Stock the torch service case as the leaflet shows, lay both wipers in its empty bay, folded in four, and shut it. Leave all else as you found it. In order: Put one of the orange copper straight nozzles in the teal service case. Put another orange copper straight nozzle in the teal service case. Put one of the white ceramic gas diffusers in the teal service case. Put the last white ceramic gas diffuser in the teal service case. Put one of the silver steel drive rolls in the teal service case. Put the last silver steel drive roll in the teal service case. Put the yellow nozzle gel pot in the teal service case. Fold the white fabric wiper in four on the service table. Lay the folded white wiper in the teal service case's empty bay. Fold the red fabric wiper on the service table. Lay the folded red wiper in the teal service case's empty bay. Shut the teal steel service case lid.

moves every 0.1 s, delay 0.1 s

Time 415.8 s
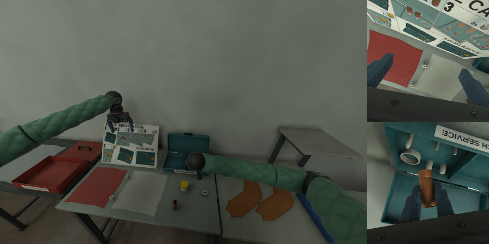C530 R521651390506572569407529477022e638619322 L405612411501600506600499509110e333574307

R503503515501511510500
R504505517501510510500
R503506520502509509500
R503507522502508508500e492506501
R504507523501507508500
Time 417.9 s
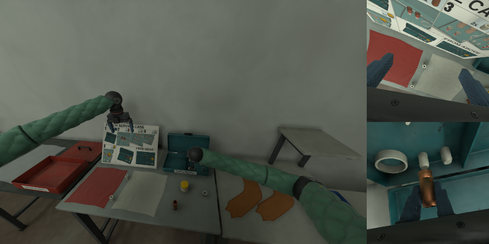C530 R523662412506571570401498510022e633626321 L405613411501600506600499509110e333574307

R501504499
R500504500e497497505
R500504499
R501504499e497497504
R501505497
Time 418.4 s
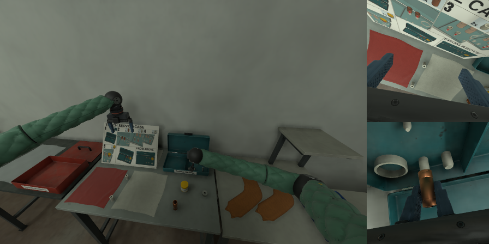C530 R523665412506571570401498510022e633624322 L405612411501600506600499509110e333574307

R501504498e497497504
R501504499
R501503500e497497505
R501504499
R502503499e497497504
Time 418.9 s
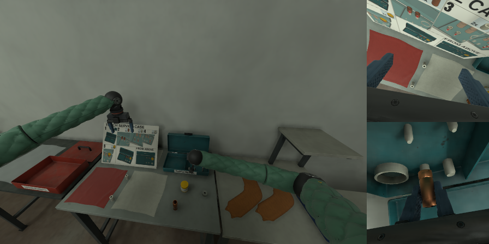C530 R523667412506571570401498510022e633622323 L405612411501600506600499509110e333574307

R502503499
R501503499e497497504
R501504499
R501504500e496498504
R501504500
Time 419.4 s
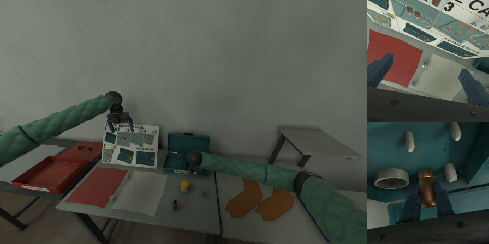C530 R523670412506571570401498510022e634621324 L405612411501600506600499509110e333574307

R501503499e496498505
R501498499e496501502
hold
hold
R501499499
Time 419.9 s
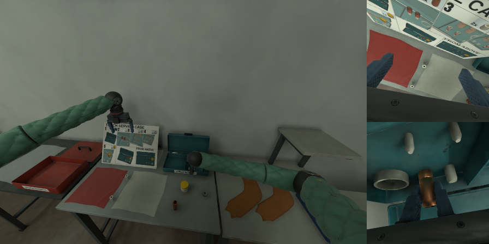C530 R523671412506571570401498510022e634620325 L405613411501600506600499509110e333574307

hold
hold
R501499499500500500514
R501499499500500500510
hold
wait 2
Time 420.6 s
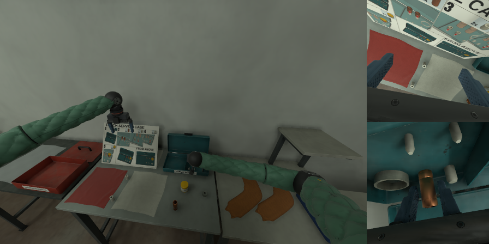C530 R523671412506571570401498510032e634620325 L405613411501600506600499509110e333574307

hold
R501495498
R500492496
R500487492
R499483489500500500505
R498477487499499499500
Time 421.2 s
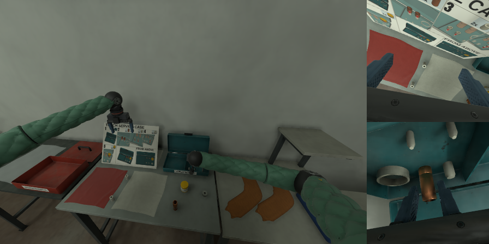C530 R523667410506571570401498510032e634620324 L405613411501600506600499509110e333574307

R498474485499497497507e501489507
R498472484499494494500
R498470483499491492505
R499470482499490491500
R500471482499490491500
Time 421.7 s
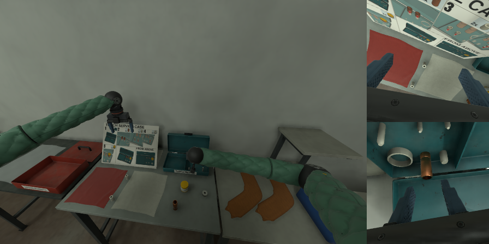C530 R522655403505571570400506502044e636613327 L405612411501600506600499509110e333574307

R499478483498490491500
R497484484497489490500e499483509
R495491484496487489500
R494494486496487490505
R494497485495486490500
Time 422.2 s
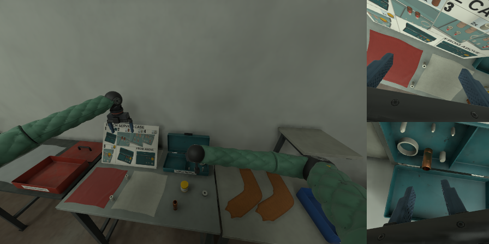C530 R520645394504574567406525478044e638604330 L405613411501600506600499509110e333574307

R494497485496487490503
R494497484496486490500
R494498484496486490500
R495497485496486489500
R495496486496487490500
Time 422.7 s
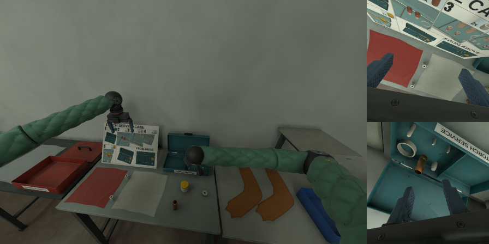C530 R516644386502578563420539454047e638598333 L405613411501600506600499509110e333574307

R495496485495487490500
R495497485495486490500e494486509
R495498485496486489504
R495498486496487489500
R494498485496487490500
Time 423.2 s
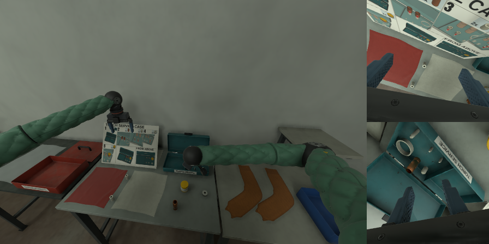C530 R514642380502582558440547435047e636591337 L405612411501600506600499509110e333574307

R493497485496486490500
R494498485496486490500
R495497486496487490500
R495497486496487490500
R495497485496486490503
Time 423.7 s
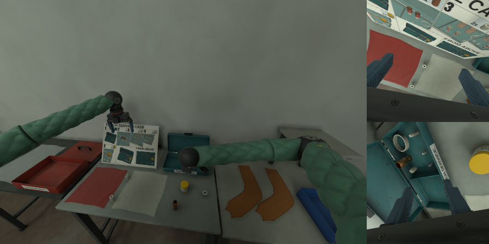C530 R510642372505585552471551419051e632586341 L405612411501600506600499509110e333574307

R495498485496486490500
R494499485496485491500
R493500486496485492496e492489507
R493501486496485493500
R493502486496484493500
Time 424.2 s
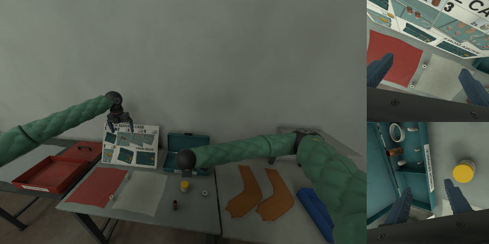C530 R506642365506588547503547412054e627580345 L405613411501600506600499509110e333575307

R494502487496484493500
R494502487496484493500
R494502487497485494500
R494502486497484494500
R494502486496484493500
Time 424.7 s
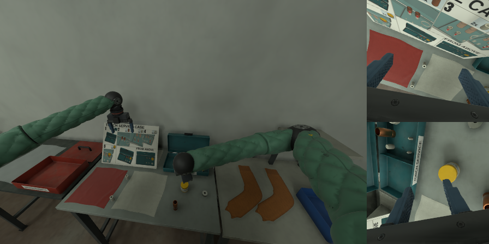C530 R503644360505590543530540414050e624576348 L405613411501600506600499509110e333574307

R493501487496484493500
R493500487496485493500
R494501485496484493500e489489507
R494501485497484493500
R494502485497484493500
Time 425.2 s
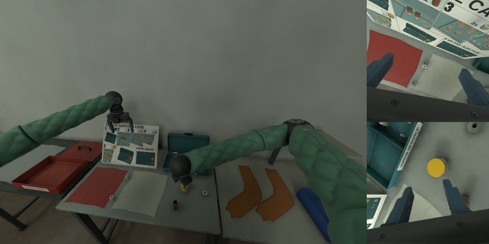C530 R499645353504592538559529424050e619571351 L405613411501600506600499509110e333574307

R494502485496485493500
R493502485496484493500
R494502487496484493500
R494502487496484493500
R495501487496485494500
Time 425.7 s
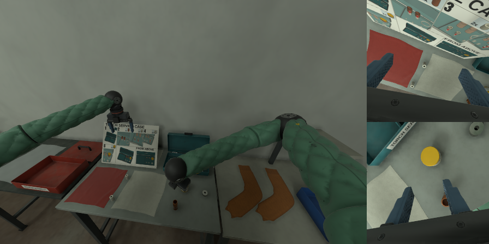C530 R494646346506594533583514446050e612566354 L405612411501600506600499509110e334574307

R495501487497485494500
R494504485497484493500
R495509484496484494500
R496514485495486495500
R497516486496488496500
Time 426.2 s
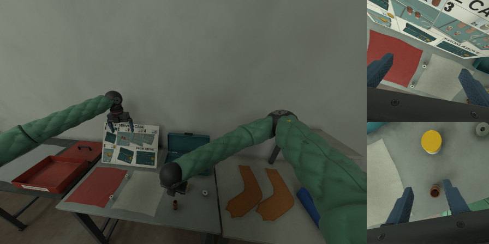C530 R491649340508595530595502469050e605564357 L405612411501600506600499509110e334574307

R498516488497490498500
R500512491497493499500e496503501
R501507494498496499500
hold
R500499498500499500500
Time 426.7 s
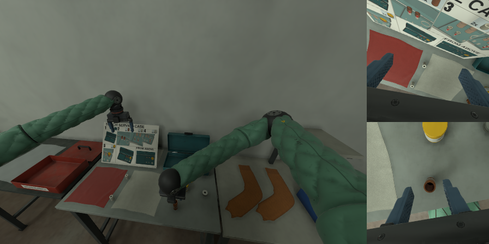C530 R490656335508596525599496485050e601565358 L405612411501600506600499509110e334574307

hold
hold
R501501499
R501503499500500500503
R501505499
R501508499500500500495
